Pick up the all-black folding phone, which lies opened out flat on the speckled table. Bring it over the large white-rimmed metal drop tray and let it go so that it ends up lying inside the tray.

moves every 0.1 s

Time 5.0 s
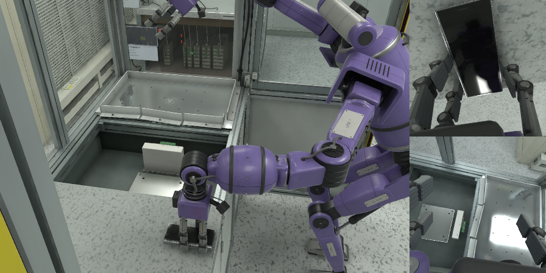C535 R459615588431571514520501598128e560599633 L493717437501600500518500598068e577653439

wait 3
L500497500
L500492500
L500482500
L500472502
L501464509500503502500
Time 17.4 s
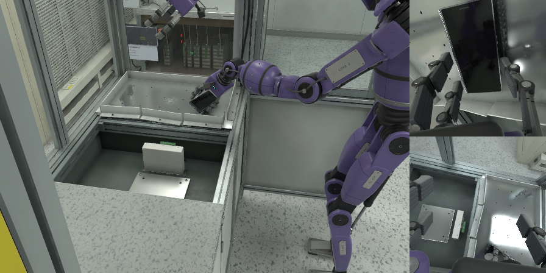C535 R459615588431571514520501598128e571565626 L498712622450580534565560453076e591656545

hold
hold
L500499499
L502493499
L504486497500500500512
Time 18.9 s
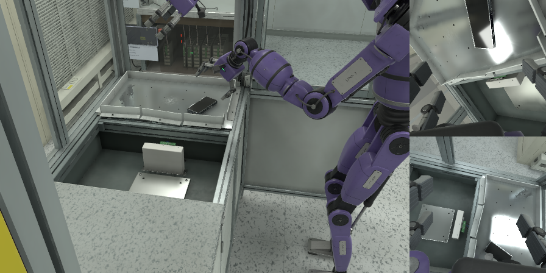C535 R459615588431571514520501598128e571565626 L506686607450580533565560453128e596663532

hold
hold
hold
hold
hold
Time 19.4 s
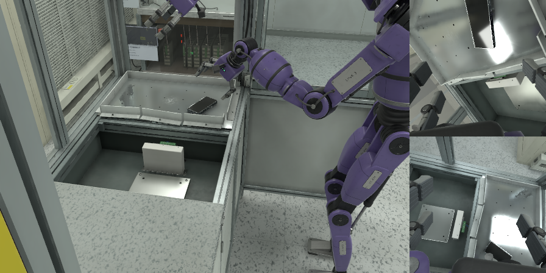C535 R459615588431571514520501598128e571565626 L506686607450580533565560453128e596663532

hold
hold
hold
hold
hold
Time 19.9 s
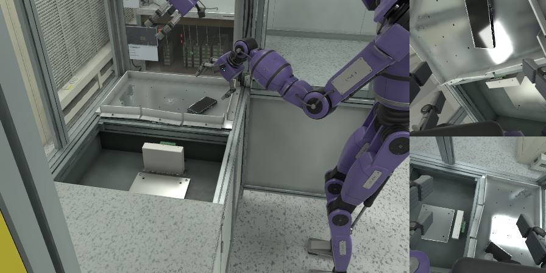C535 R459615588431571514520501598128e571565626 L506686607450580533565560453128e596663532

done
